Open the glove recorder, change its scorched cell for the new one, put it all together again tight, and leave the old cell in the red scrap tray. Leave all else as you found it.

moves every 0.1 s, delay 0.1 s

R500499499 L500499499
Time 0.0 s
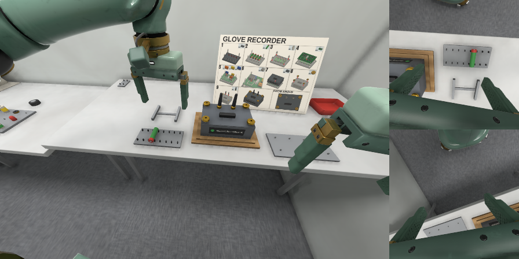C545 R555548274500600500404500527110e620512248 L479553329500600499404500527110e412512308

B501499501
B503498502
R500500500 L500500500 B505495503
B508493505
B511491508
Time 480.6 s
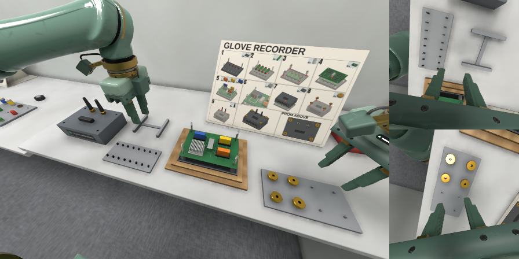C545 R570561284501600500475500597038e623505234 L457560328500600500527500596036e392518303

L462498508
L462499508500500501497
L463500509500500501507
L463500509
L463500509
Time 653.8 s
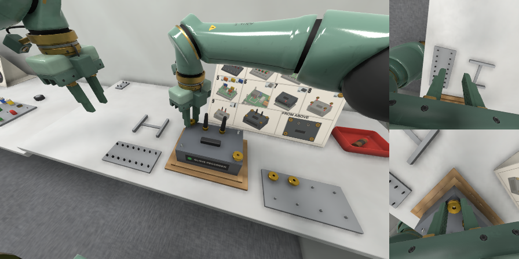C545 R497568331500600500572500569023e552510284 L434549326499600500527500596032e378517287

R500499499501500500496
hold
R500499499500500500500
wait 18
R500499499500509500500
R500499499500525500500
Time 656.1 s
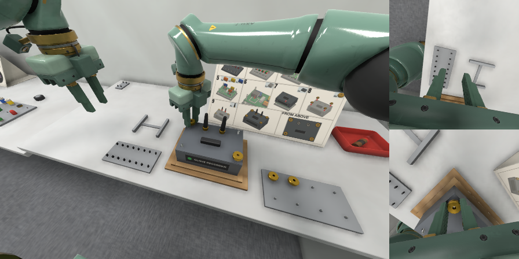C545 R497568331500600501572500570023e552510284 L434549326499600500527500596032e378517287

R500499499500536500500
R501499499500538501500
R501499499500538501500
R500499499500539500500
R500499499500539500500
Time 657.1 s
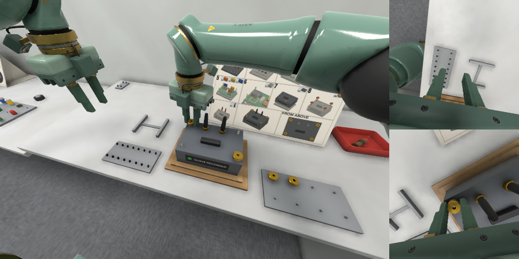C545 R496568331501600501578500437023e551510284 L434549326499600500527500596032e378517287

R500499499500539501500
R500499499500539501500
R500499499500539500500
R500499499500539500500
R500499499500538500500
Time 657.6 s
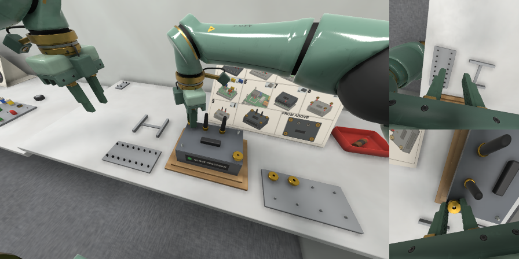C545 R496568331501600500521500402023e551511284 L434549326499600500527500596032e378517287

R500499499500538500500
R500499499500539500500
R500499499500539500500
R500499499500539500500
R500499499500530500500
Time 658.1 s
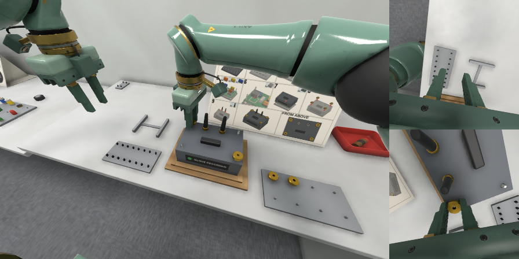C545 R496568331501600500443500418023e551512284 L434549326499600500527500596032e378517287

R500499499500514500500
hold
hold
R500499499500500500514
hold
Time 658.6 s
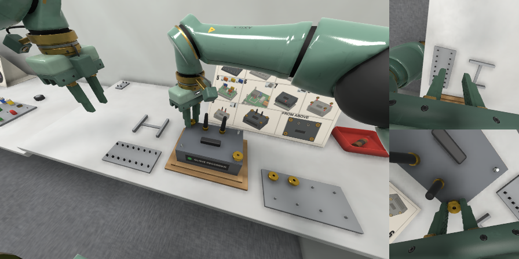C545 R496568331501600500428500431023e551512285 L434549326499600500527500596032e378517287

hold
hold
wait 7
R500500500500493500500
R500500500500481500500
R500499499500473500500
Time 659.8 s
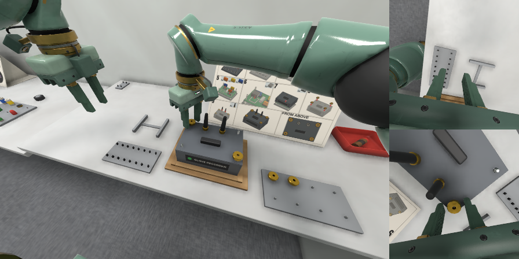C545 R496568331501600500434500425037e551512285 L434549326499600500527500596032e378517287

R500499499500470500500
R500499500500469500500
R500499500500470500500
R500499500500470500500
R500500499501470500500
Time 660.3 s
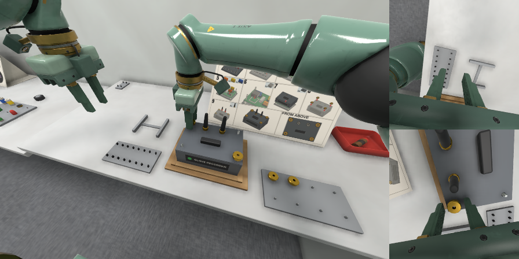C545 R496568331501600500480500402037e551511284 L434549326499600500527500596032e378517287

R500500499501470500500
R500499500500470500500
R500499500500470500500
R500499499500470500500
R500499499500470499500
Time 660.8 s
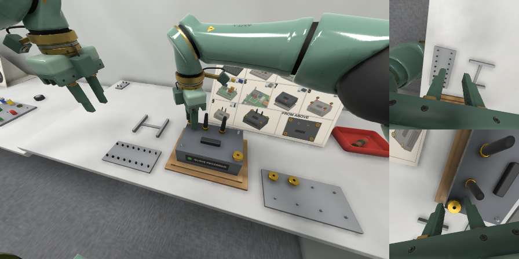C545 R496568331500600501537501407037e551511284 L434549326500600500527500596032e378517287

R500500499500470499500
R500500500500470500500
R500499500500471500500
R500499499500471500500
R499499499500470500500
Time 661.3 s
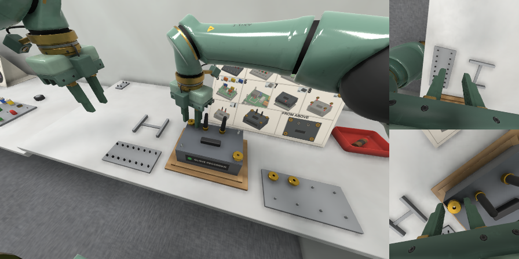C545 R496568331501600501585500447037e551510284 L434549326499600500527500596032e378517287

R500499500500470500500
R500499499500470500500
R500499499500470500500
R500499499500470500500
R500500500500470500500
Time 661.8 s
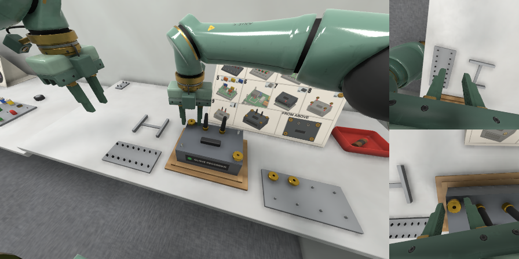C545 R497568331500600501600500503037e552510284 L434549326499600500527500596032e378517287

R500500500500470500500
R500499500500470500500
R501499499500470500500
R501499499500470500500
R500499500500477501500
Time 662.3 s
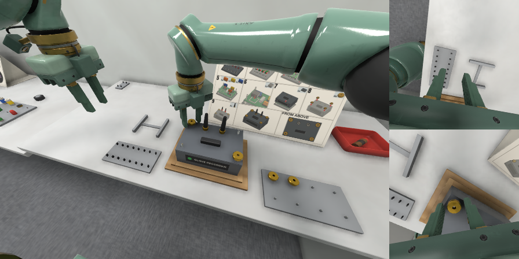C545 R497568331500600501585499553037e552509284 L434549326500600500527500596032e378517287

R499499500500490501500
R500500499500498500500
R500500499
hold
hold
hold
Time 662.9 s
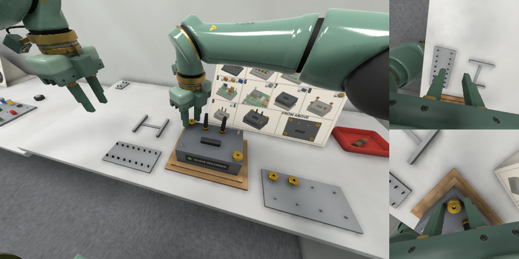C545 R497568331499600501572500569037e552510284 L434549326499600500527500596032e378517287

hold
R500499499500500500496
hold
R500499500500500500496
hold
R500500499500500500496
hold
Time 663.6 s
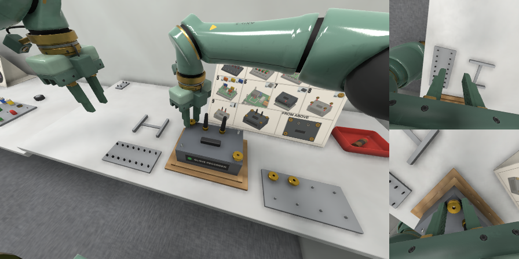C545 R497568331499600501572500569029e552510284 L434549326499600500527500596032e378517287

R500499499501500500496
hold
R500499500500500500496
hold
hold
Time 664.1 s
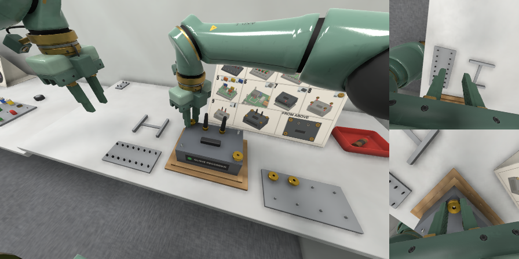C545 R497568331499600501572500569023e552510284 L434549326499600500527500596032e378517287

hold
hold
R500499499
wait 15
R500499499500509500500
R500499499500525500500
R500499499500535500500
R500499499500538500500
R500499499500539500500
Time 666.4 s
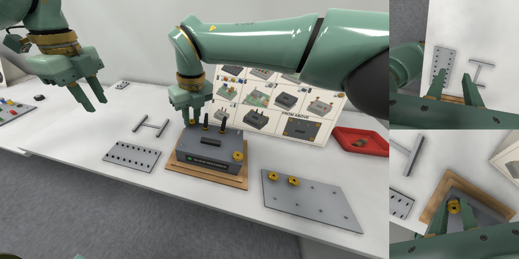C545 R497568331500600501593500536023e552510284 L434549326499600500527500596032e378517287

R500499499500539500500
R500499499500539500500
R500499499500539500500
R500499499500539500500
R500499499500539500500
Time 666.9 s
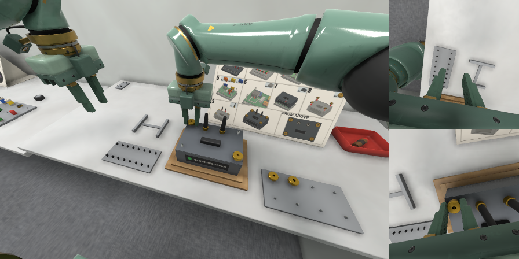C545 R497568331501600501595500469023e551510284 L434549326499600500527500596032e378517287

R500499499500538500500
R500499499501538500500
R500499499501539500500
R500499499500539501500
R500499499500539501500
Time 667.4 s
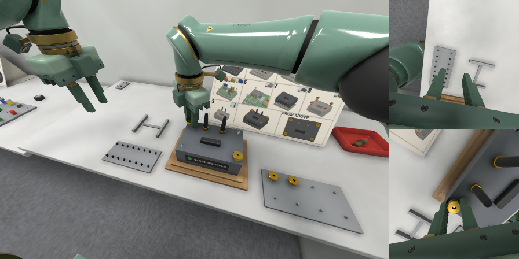C545 R496568331501600501542500409023e551510284 L434549326499600500527500596032e378517287

R500499499500539500500
R500499499500539500500
R500499499500539500500
R500499499500498500500
hold
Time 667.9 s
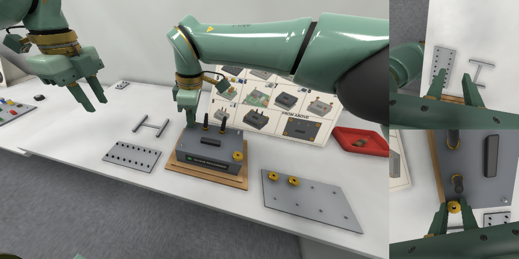C545 R496568331501600500479500402024e551511284 L434549326499600500527500596032e378517287

hold
hold
hold
R500499499500500500514
hold
hold
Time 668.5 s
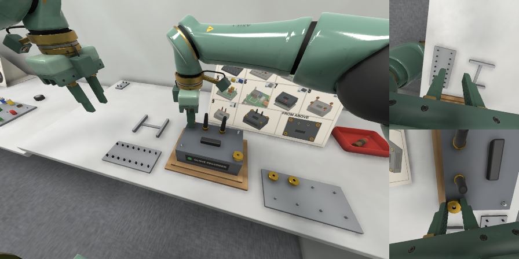C545 R496568331501600500493500400037e551511284 L434549326499600500527500596032e378517287

hold
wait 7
R500500500500496500500
R500500500500485500500
R500499499500474500500
R501499499500470500500
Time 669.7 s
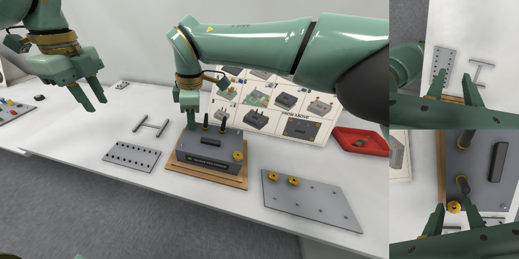C545 R496568331501600500504500400037e551511284 L434549326499600500527500596032e378517287

R501499500500470500500
R500499500500470500500
R499499500500470500500
R500499499500470500500
R500499499501470500500
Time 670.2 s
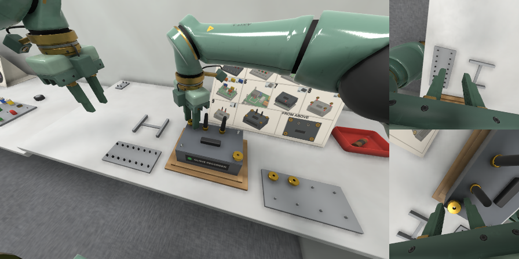C545 R496568331501600500558500419037e551510284 L434549326499600500527500596032e378517287

R500500500501474500500
R500500500500486500500
hold
R500499499500500500500
hold
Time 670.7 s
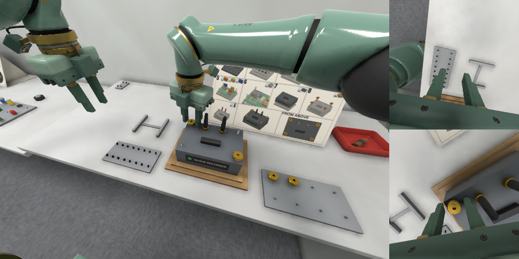C545 R497568331501600501583500444037e551510284 L434549326499600500527500596032e378517287

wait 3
R500499499500500500496
hold
R500499500500500500496
R500500500
R500500499500500500496
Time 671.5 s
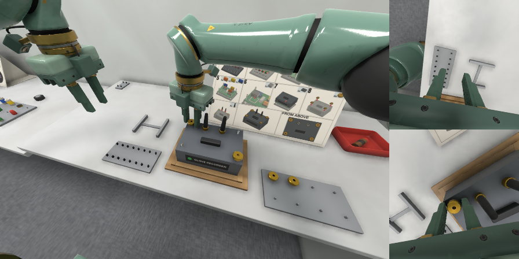C545 R497568331501600501583500444029e551510284 L434549326499600500527500596032e378517287

hold
R500499499500500500496
hold
R500499499500500500496
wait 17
R500499499500501500500
R500499499500505500500
R500499499500509500500
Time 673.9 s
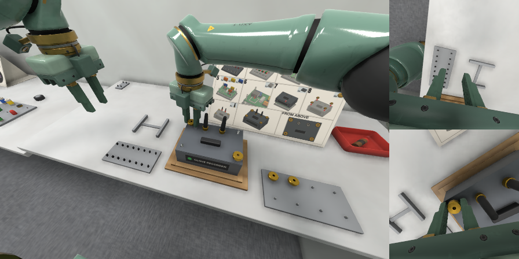C545 R496568331501600501582500443025e551510284 L434549326499600500527500596032e378517287

R500499499500511500500
R500499499500511500500
R500499500500510500500
R500499500500510500506
R500499499501511500500
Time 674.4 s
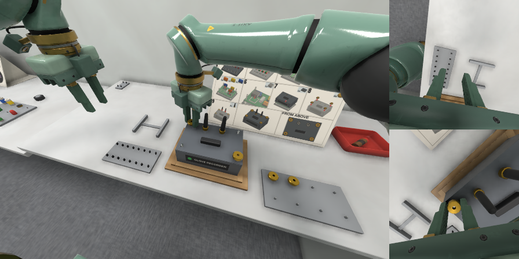C545 R496568331501600500569500428024e551510284 L434549326499600500527500596032e378517287

R500499499501511500500
R500499499500511500500
R500499499500498500500
hold
hold
